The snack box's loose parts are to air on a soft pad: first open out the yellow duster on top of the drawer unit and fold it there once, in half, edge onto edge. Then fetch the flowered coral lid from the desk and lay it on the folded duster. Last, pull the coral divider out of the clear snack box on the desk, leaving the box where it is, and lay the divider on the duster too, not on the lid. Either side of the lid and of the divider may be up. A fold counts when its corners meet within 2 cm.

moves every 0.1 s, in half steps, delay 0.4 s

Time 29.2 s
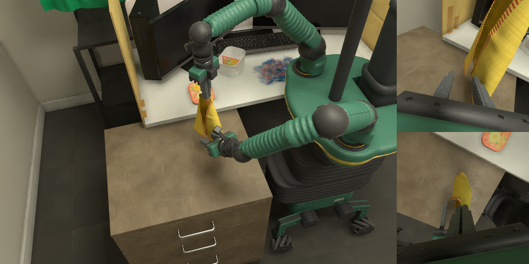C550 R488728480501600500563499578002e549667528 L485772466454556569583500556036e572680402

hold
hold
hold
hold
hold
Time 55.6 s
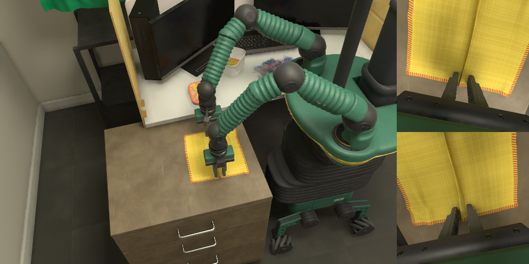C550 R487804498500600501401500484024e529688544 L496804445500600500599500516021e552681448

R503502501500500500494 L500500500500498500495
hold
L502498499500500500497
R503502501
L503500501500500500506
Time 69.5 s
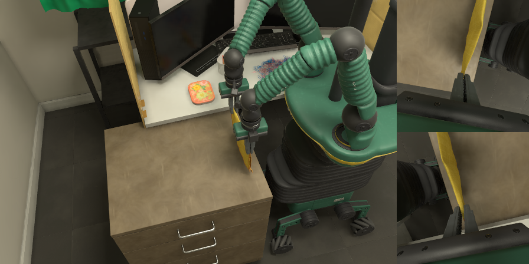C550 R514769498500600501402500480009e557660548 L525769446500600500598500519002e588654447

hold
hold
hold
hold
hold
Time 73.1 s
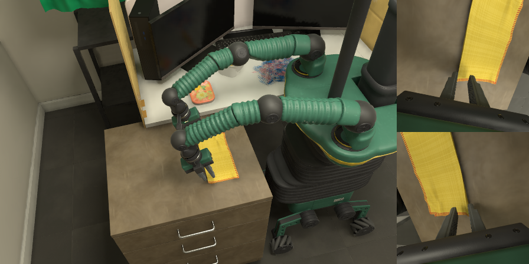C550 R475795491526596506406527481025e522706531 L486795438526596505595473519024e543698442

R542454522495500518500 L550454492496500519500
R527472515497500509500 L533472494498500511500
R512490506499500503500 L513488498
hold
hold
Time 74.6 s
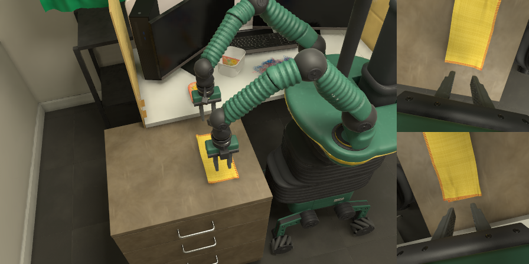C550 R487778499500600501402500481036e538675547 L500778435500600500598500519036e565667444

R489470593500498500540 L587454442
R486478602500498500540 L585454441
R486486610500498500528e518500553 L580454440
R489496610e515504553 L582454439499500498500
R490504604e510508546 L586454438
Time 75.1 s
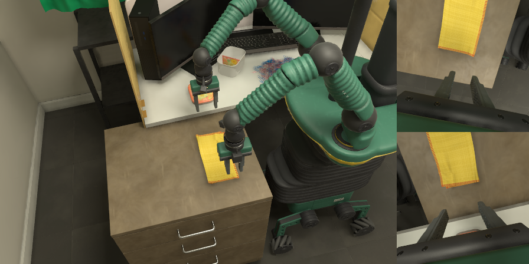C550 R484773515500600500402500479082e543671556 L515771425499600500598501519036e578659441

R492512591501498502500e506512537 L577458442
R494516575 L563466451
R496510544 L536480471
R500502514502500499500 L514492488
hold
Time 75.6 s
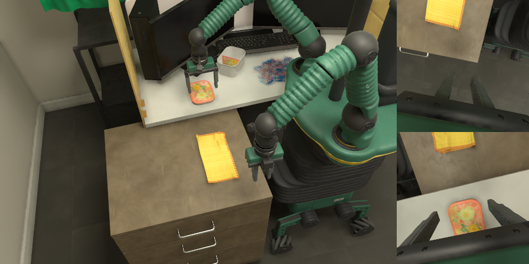C550 R481773543500600500403499477110e547672569 L536759409499600500598501520036e597652439

hold
hold
hold
R502496499
R499496498
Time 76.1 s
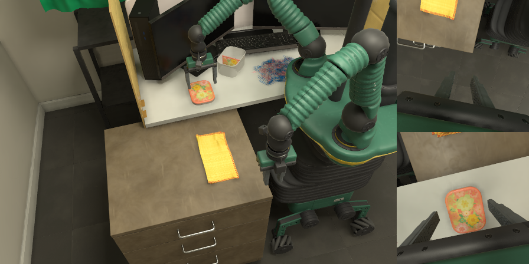C550 R480775548500600500403500477110e547673571 L540757405500600500598500520036e600651439

hold
L502498499
hold
hold
R509526482
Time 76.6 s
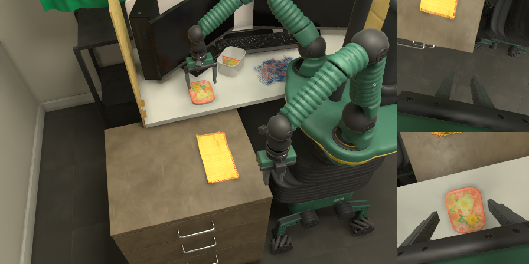C550 R480775548500600500403500477110e547673571 L540757405500600500598500519036e600651439

R515554465
R516566460
R512564465
R508560477
R506552491
R503530505
R500506517
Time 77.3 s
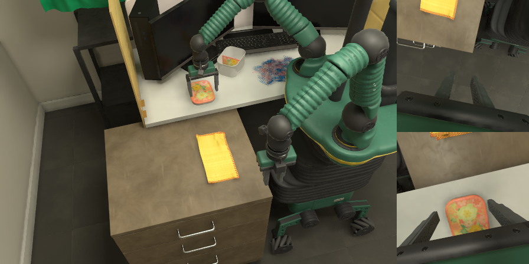C550 R482787542500600501403500477110e542677568 L540757405500600500598500519036e600651439

R497498524
R495498521
R496498512
L500498500
R503496501
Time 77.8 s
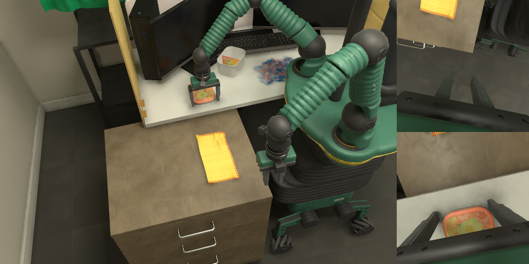C550 R483796542500600500403500477110e539681569 L540757405500600500598500519036e600651439

R503496501500500500460
R502496499500500500460
R502496499500500500490
R502498499500500500490
R503498501500500500490
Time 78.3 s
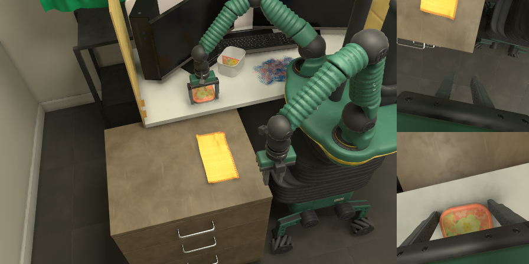C550 R482796544500600500403500477109e539681570 L540757405500600500598500519036e600651439

hold
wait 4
R500482500
R497468499
R497462499
R502464499
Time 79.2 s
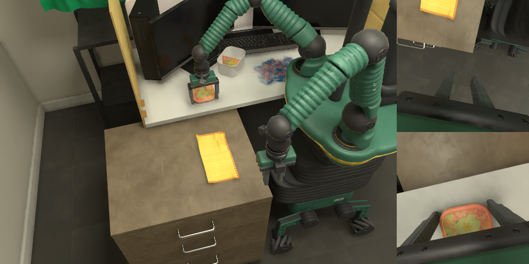C550 R482796544500600500403500477108e539681570 L540757405500600500598500519036e600651439

R502476499
hold
R500496500
hold
R502496496
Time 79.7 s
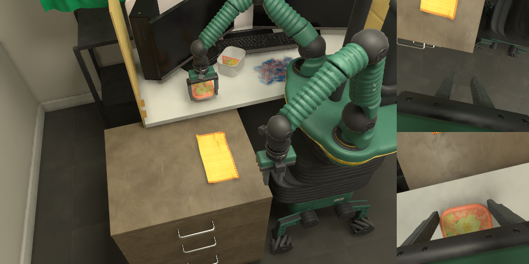C550 R481789544500600500403500477108e542678569 L540757405500600500598500519036e600651439

R508492473e498498494
R511486446
R515484424
R521484410
R522484402
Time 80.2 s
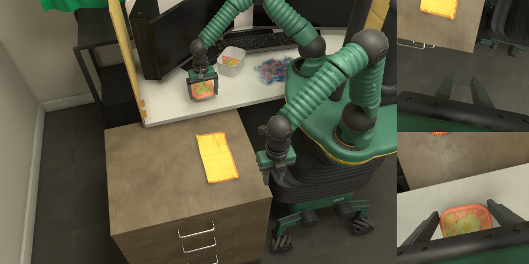C550 R482788542500600500403500477108e542678569 L540757405500600500598500519036e600651439

R523484399
R521490400
R519498401
R518502403498502501500
R516502404e480516450
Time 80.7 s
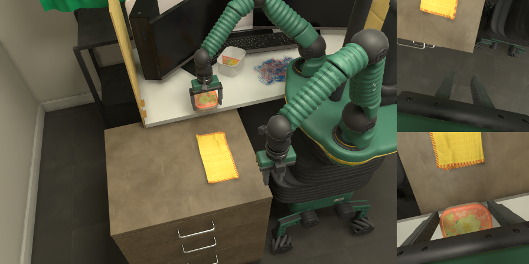C550 R487785518500600501403500477108e540675557 L540757405500600500598500519036e600651439

R517500401e481520448
R517500401e483522441
R517500401e486524437
R517500401e487528436
R515498402498502501500e489530435
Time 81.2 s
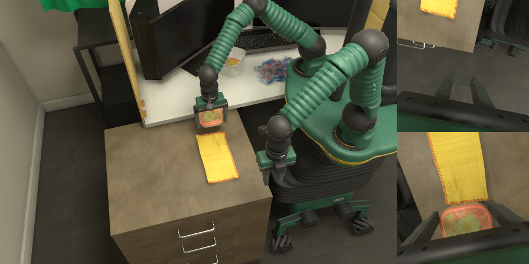C550 R491785492500600500402500478108e536678543 L540757405500600500598500519036e600651439

R514498405e493530434
R516500407e497534432
R517504405e500538430
R517514408e500546427
R514526415e501554431
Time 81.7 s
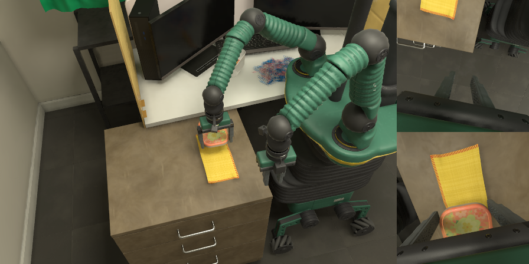C550 R495786465500600501402501479108e533685525 L540757405500600500598500519036e600651439

R509544443498502501500
R504556471
R500554493
R500540500
R501520502
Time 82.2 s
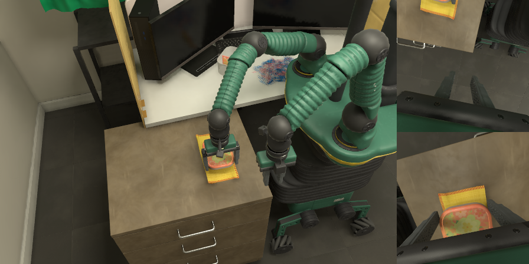C550 R499793442501600501402501480108e533698507 L540757405500600500598500519036e600651439

hold
hold
hold
hold
hold
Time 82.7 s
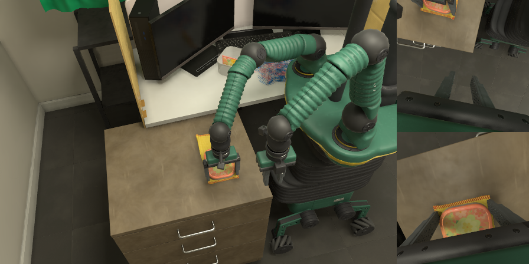C550 R499802441500600500402500480108e532703505 L540757405500600500598500519036e600651439

R501496504501500502500
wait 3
R501498502500500500514
hold
R503490498
R505478489
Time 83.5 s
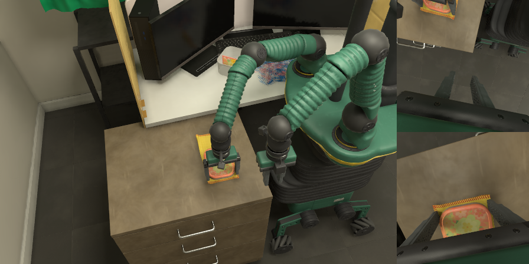C550 R499802441499600500402500480108e532703505 L540757405500600500598500519036e600651439

R506460484
R504444488
R503434493
R501432494
R502448496
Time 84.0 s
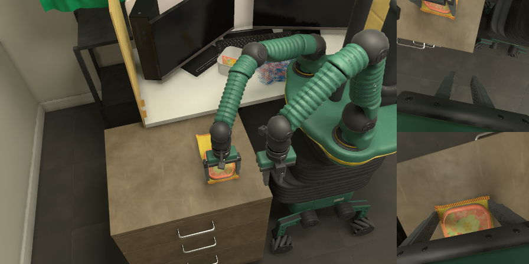C550 R499798439500600500402500480110e534702504 L540757405500600500598500519036e600651439

R502474499
hold
R502498503
hold
hold
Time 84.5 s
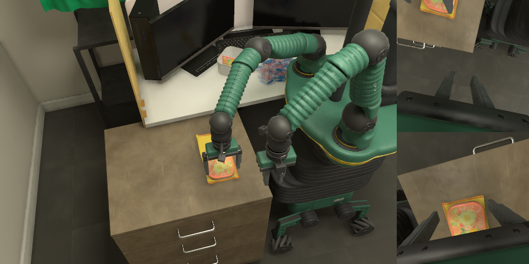C550 R499785437499600500402499480110e536697504 L540757405500600500598500519036e600651439

R505484553500520500493 L477498555510502500507
R507472602500542500486e498424584 L451498609518506502515
R507462626499552498500 L441500636520506501500
R507460626499552498494 L439500640523506501508
R512460623500552500500 L437498634524506500500
R516460621502552499493 L436494625524506500508
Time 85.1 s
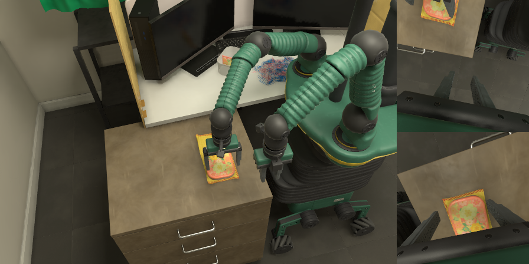C550 R500782447499600501400499495096e536688513 L535758415500600507598499518052e598651440

R516458621501552497500 L437492627526506502500e449520514
R513456620501550497494 L437492631524506503507
R511458624501550497500 L439496630524506503500
R511462629502550499493 L441498626526506502509
R515470631502550499500 L444496626526506502500
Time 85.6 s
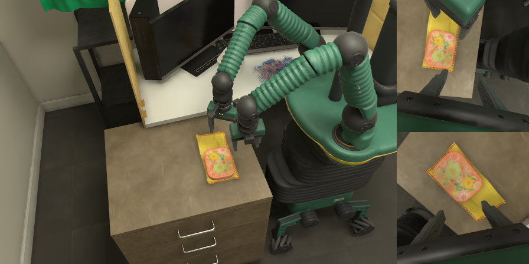C550 R502772479499600500409499541083e547667534 L518757450501596527599496511068e586655443

R518476631501550497494 L447494631527506503510
R517482630501550497500 L451492636529506504500
R516486628502548499494 L454494641531508503500
R516490628502548499500 L465500639528506502503e448546526
R516494628502550499495 L477506635527506503500e457544532
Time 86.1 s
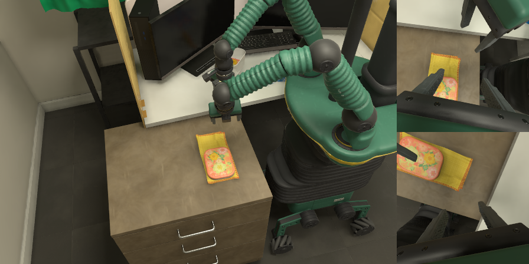C550 R505764513499600499437500577064e565656546 L502757484503589546600494504094e571663446

R514496626502548499500 L492506637524504503500
R512498626502546499494 L506506635524504503500
R512500626502544499500 L521504636523504501500
R514502626502544499494 L532504638523504501500
R517502627502544499500 L539506636524506503500
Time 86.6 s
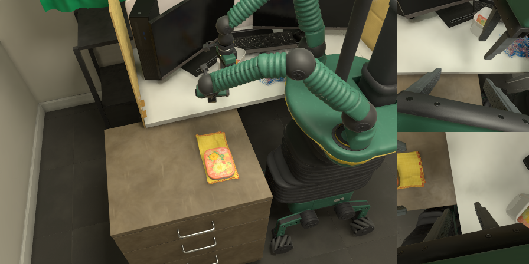C550 R508763547500600499477500597053e575652550 L494758520506575565600495496097e558675454

R517500627503544501495e492510545 L542508631524506503500
R516500625503544501500 L541508632524504503500
R513500617502542499500 L538508625523504501500
R510498574502526499500 L525504578514502500500e482542520
L508498526e485524496
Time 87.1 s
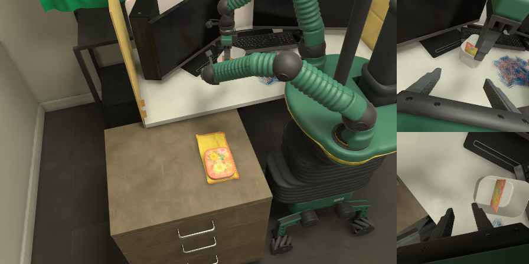C550 R512764581500600499518501598036e574654559 L502761557510561579599497490097e552684463

R502494503503504501496 L503494505504500502500e486516487
R505496528503512501500 L511498534508502502500
R507500559501520502500 L520500567513502501500
R505504550500516500500 L516502555510502500500
R503500522 L508500521
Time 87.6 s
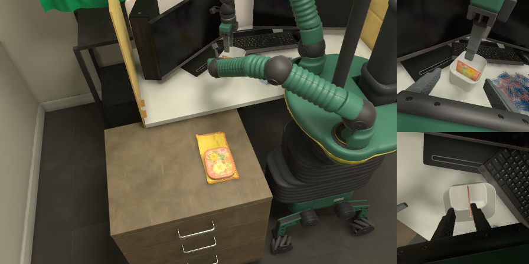C550 R513764598501600499538500592032e572656565 L507762575512552584599499487097e548693466

L503496501
R503494493501500502500
hold
hold
hold
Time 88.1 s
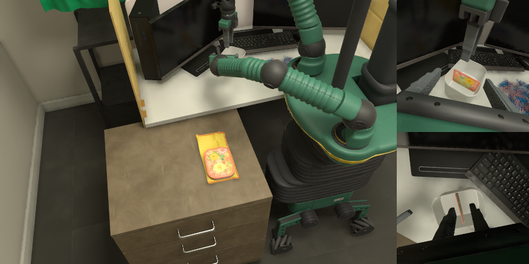C550 R514765608501600500547500588032e571658569 L509763585513547587599500485097e547699471

R501496497
hold
hold
hold
R502498499
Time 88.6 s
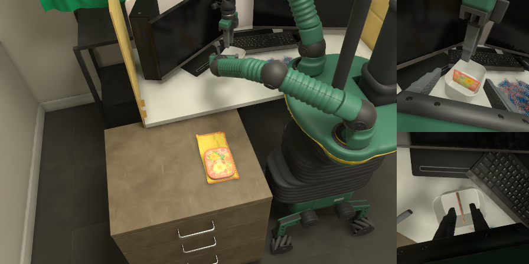C550 R514765607501600500548500588032e571658569 L509763584513547587599500485097e547698471

Le496508498
Le489516488
Le486522480
R504502495 L504500502e486524487
R512524482 L512510521500504500500e493532515
R518542473 L520518535502506499500e498538533
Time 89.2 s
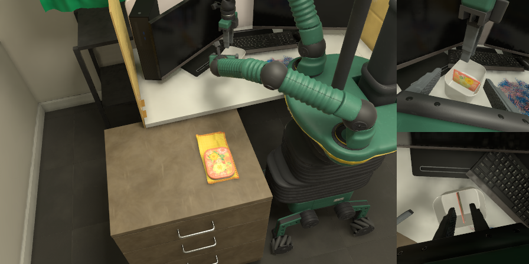C550 R514765607501600500548500588032e571658569 L509763585513547587599500485097e546700469

R514530481 L517512527e495534518
R506508491 L507502510501502502500e492528498
R502496496 Le490524490
R502502496 L504500499500500500504
R506528491 L511514516502502499500e497532517
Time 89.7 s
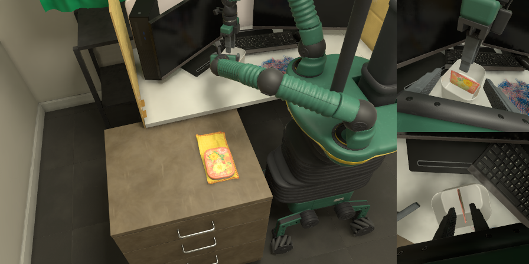C550 R516771603501600500548500588032e570658568 L512766590516547587598499482097e544707471

R508554487500498500500 L517530532503506501497e501548533
R503560493 L513536525e502544528
R499548498 L507532510e499534513
R502524499 L504516499500500500500
R503504498
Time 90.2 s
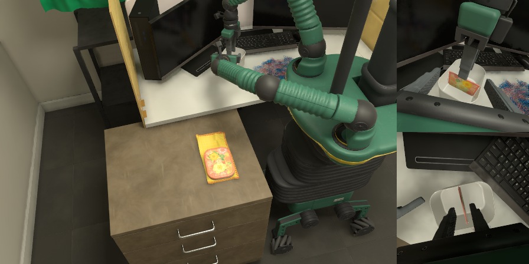C550 R517778601501600500547500588032e568659570 L513770594518546587598500480098e543715472

hold
R502494499501500502468
hold
hold
hold
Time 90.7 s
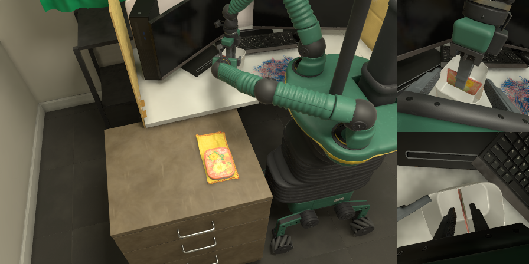C550 R516785601501600500547500588032e565662573 L514775595518546587598500479098e542719473

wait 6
L501496497500500500506
L497496499
hold
hold
hold
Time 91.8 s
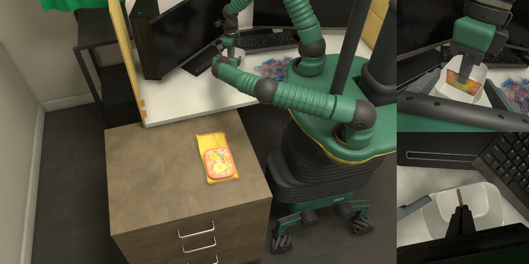C550 R516785601500600500547500588003e565662573 L514775595518546587598500479098e543719473

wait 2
R502488499
R503480498
R504476499
R504476499
R501476502
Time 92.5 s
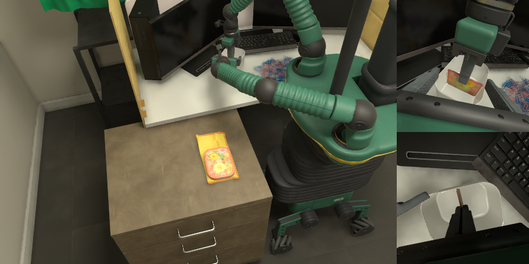C550 R516785601500600500547500588003e566661572 L513775595518546587598500479104e543719474

R500478500
R499480498
R501478497
R501476497
R503476498
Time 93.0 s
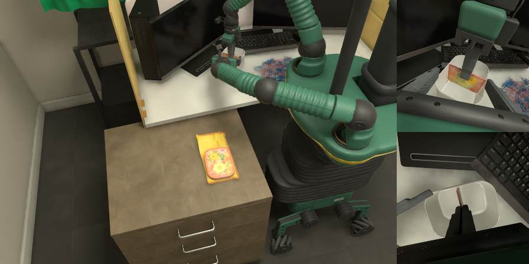C550 R516779602500600500547500588003e568660570 L513775595518546587598500479104e543719474

R503474498 L503504498
R502472496
R501470497
R501470497
R499464498
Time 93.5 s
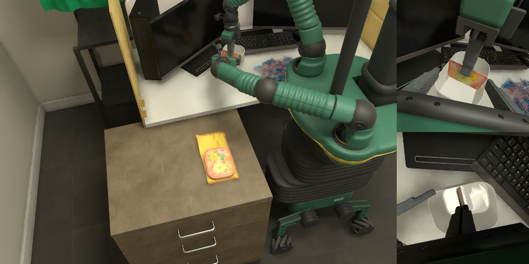C550 R516775602500600501547499588003e570658568 L513773595519545587598499479104e543719474

R500458500
R501454502
R506458501
R504470499
hold
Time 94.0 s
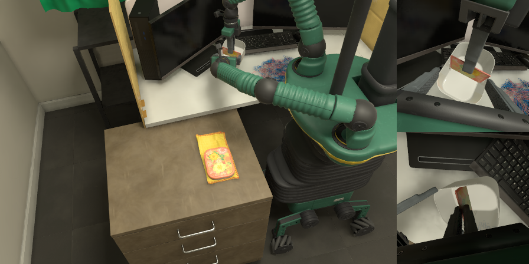C550 R516769602501600501547499588006e572656566 L513773595519545587598500479104e543719474

hold
hold
hold
hold
R503500498
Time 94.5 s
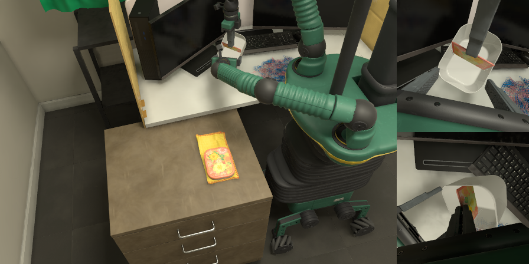C550 R516763602500600500547500588003e574655564 L513775595519546587598500479105e543719474

R502506496
R502506496
R501506497
R501506497
R501506497 L504496499
hold
R501500497
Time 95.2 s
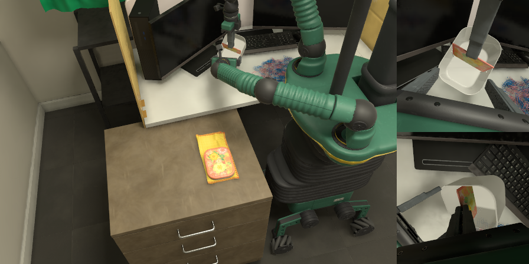C550 R516764602500600500547499588003e573656565 L513775595518546587598500479105e543719474

hold
hold
R501496497496500501500 L503494493
R499496496491500501500 L498492487
R498498494490500502500 L496490483
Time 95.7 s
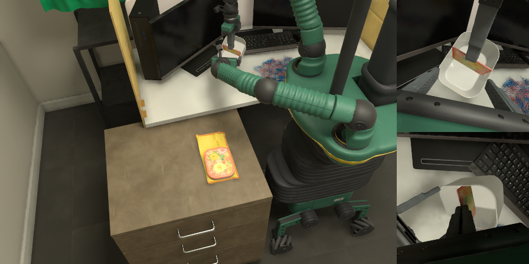C550 R516766602501600500547500588003e573656565 L513775595518546587598500480105e543719474

R500498493491500504500 L493490483
R500498493491500504500 L493490483
R501498494491500501500 L496492483500500500504
R501498494491500501500 L496492483
R500498493490500502500 L493490483
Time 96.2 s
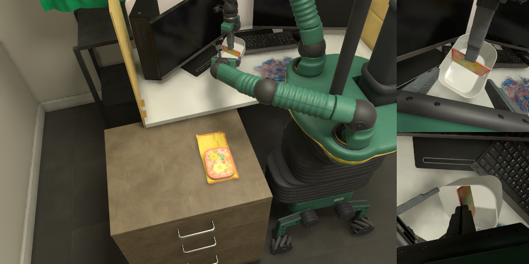C550 R516767601500600494547505588003e572657568 L512774593518546587598500479104e542718471

R500498493490500502500 L496490483500500500497
R501496494491500501500 L499492484
R501496494491500501500 L496492483
R500498493491500501500 L494492485
R499498496494500502500
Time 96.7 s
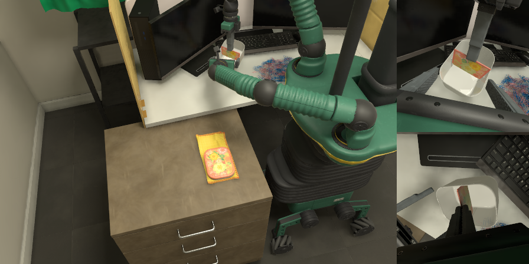C550 R515767600498599485547514587003e572658571 L510772589518546587598500480107e541717468

L502496496
L503496498500500500504
hold
L501496497500500500497
hold
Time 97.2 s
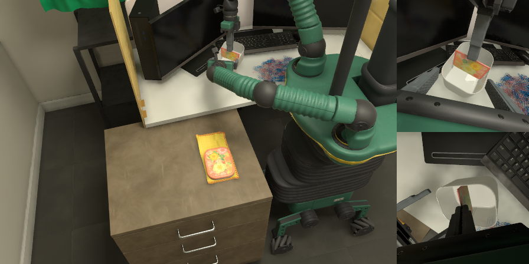C550 R515767599497598478547521586003e571660573 L508771586518546587598500480105e541716466

hold
L504498499
hold
hold
hold
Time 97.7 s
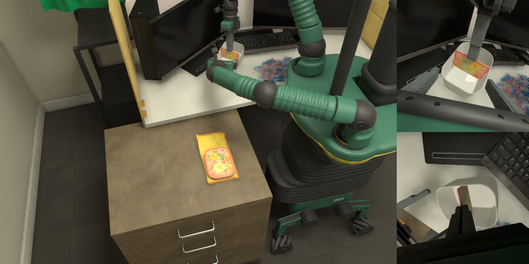C550 R515767599497598478547521586003e571659573 L508771586518546587598500480106e541716466

hold
R503496498
R505496497
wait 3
R502500499
R499506498
